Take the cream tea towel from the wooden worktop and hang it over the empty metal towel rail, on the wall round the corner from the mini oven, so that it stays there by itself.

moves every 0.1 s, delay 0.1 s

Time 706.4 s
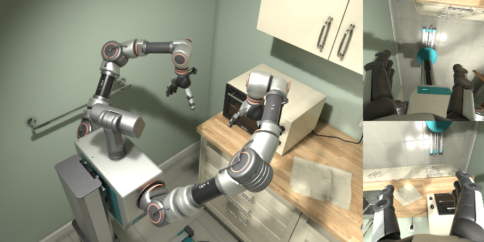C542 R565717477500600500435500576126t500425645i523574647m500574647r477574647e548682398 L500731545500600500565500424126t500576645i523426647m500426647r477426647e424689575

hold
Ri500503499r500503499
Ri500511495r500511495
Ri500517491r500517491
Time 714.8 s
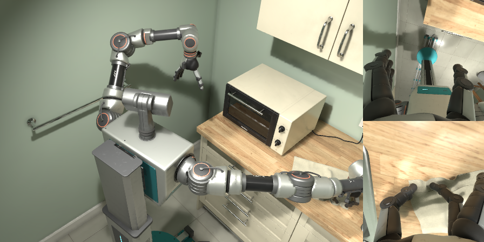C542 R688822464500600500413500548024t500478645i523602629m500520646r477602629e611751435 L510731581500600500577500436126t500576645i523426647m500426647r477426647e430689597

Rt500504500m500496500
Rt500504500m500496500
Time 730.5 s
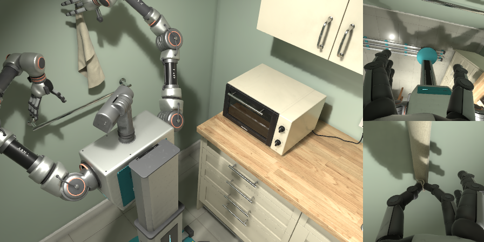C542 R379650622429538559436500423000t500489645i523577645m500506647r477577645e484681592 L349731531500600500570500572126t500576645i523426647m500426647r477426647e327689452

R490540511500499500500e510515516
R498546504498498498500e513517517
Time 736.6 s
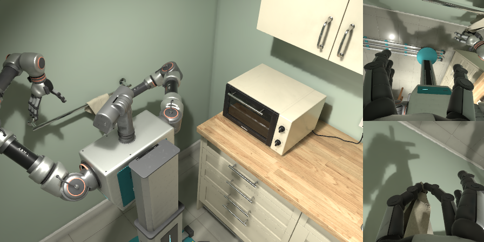C542 R395839603456589515467500406000t500489645i523577645m500506647r477577645e487745622 L349731531500600500570500572126t500576645i523426647m500426647r477426647e327689452

hold
hold
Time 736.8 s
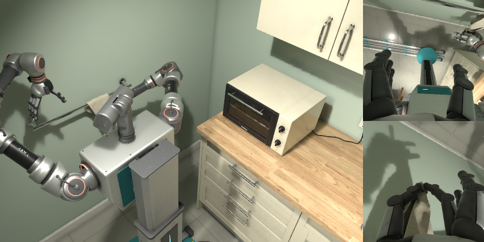C542 R395839603456588515467500406000t500489645i523577645m500506647r477577645e487745622 L350731531500600500570500572126t500576645i523426647m500426647r477426647e327689452

hold
hold
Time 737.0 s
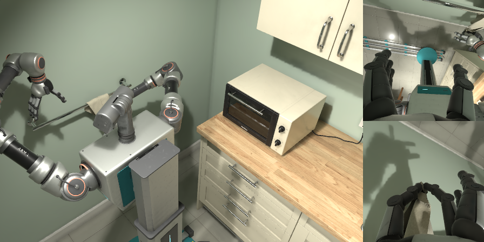C542 R395839603456588515467500406000t500489645i523577645m500506647r477577645e487745622 L349731531500600500570500572126t500576645i523426647m500426647r477426647e327689452

hold
hold
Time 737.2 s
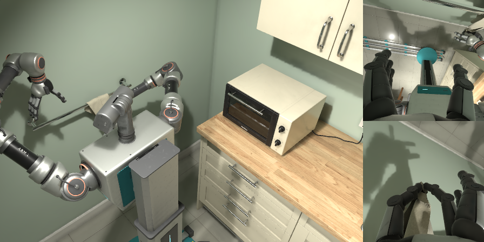C542 R395839603456588515467500406000t500489645i523577645m500506647r477577645e487745622 L349731531500600500570500572126t500576645i523426647m500426647r477426647e327689452

hold
hold
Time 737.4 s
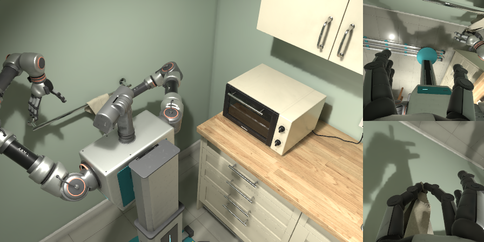C542 R395839603456588515467500406000t500489645i523577645m500506647r477577645e487745622 L349731531500600500570500572126t500576645i523426647m500426647r477426647e327689452

hold
hold
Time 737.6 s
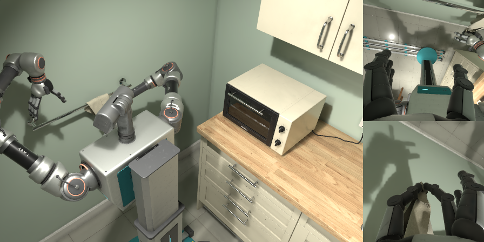C542 R395839603456588515467500406000t500489645i523577645m500506647r477577645e487745622 L349731531500600500570500572126t500576645i523426647m500426647r477426647e327689452

hold
hold
hold
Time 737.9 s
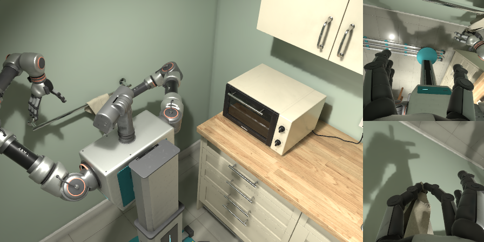C542 R395839603456588515467500406000t500489645i523577645m500506647r477577645e487745622 L349731531500600500570500572126t500576645i523426647m500426647r477426647e327689452

hold
hold
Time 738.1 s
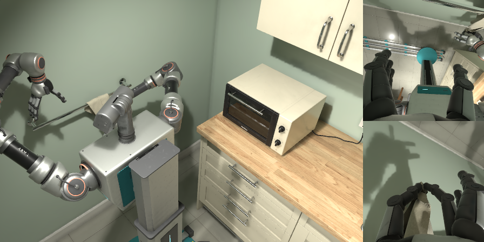C542 R395839603456588515467500406000t500489645i523577645m500506647r477577645e487745622 L349731531500600500570500572126t500576645i523426647m500426647r477426647e327689452

hold
hold
